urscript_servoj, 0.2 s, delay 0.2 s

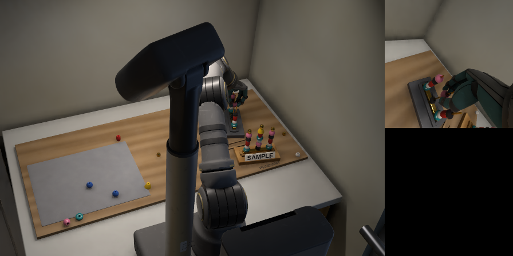R joints 9 47 -20 73 -21 47 74, 545 -285 108, -1 4 -100, 12 -99 -4, 12, tips 13 26 104, 20 52 105, 6 51 105. Torso joints 583. Base. Camera -589 386 1160, 68 -31 -67, -38 -92 5
servoj([0.1633, 0.8177, -0.3567, 1.2674, -0.3692, 0.8283, 1.2918])
rq_move(216)
set_thumb([0.013, 0.026, 0.104])
set_index([0.020, 0.052, 0.105])
set_middle([0.006, 0.051, 0.105])
set_torso([0.583])
set_base([0.000, 0.000, 0.0000])

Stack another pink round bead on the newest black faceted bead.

servoj([0.1556, 0.8513, -0.3627, 1.2829, -0.3719, 0.7857, 1.3201])
rq_move(255)
set_thumb([0.014, 0.034, 0.102])
set_index([0.019, 0.047, 0.104])
set_middle([0.006, 0.048, 0.104])
